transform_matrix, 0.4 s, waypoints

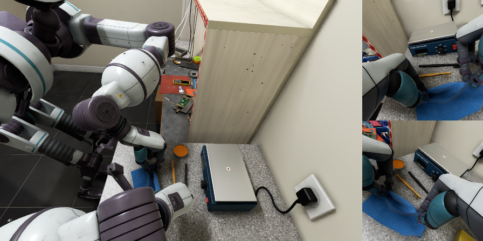R 580 -496 148, -26 12 -96, 88 45 -18, 0, tips 22 46 154, 25 65 155, 9 56 78. L 543 -376 144, 6 -23 -97, -91 -41 4, 0, tips 22 -49 153, 24 -68 156, 9 -56 79. Camera 590 -658 647, 7 71 -70, 100 -3 8
right matrix: -0.407 0.876 -0.259 0.580 0.885 0.448 0.123 -0.496 0.224 -0.179 -0.958 0.148; gripper: 0.000; thumb: 0.022 0.046 0.154; index: 0.025 0.065 0.155; middle: 0.009 0.056 0.078
left matrix: 0.405 -0.912 0.061 0.543 -0.883 -0.408 -0.232 -0.376 0.236 0.040 -0.971 0.144; gripper: 0.000; thumb: 0.022 -0.049 0.153; index: 0.024 -0.068 0.156; middle: 0.009 -0.056 0.079

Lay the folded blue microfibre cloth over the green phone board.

right matrix: -0.352 0.901 -0.253 0.520 0.908 0.395 0.141 -0.515 0.227 -0.180 -0.957 0.228; thumb: 0.022 0.061 0.149; index: 0.027 0.050 0.150; middle: 0.009 0.055 0.079
left matrix: 0.365 -0.928 -0.073 0.482 -0.902 -0.333 -0.275 -0.394 0.231 0.167 -0.959 0.231; thumb: 0.023 -0.063 0.149; index: 0.027 -0.054 0.151; middle: 0.009 -0.055 0.079
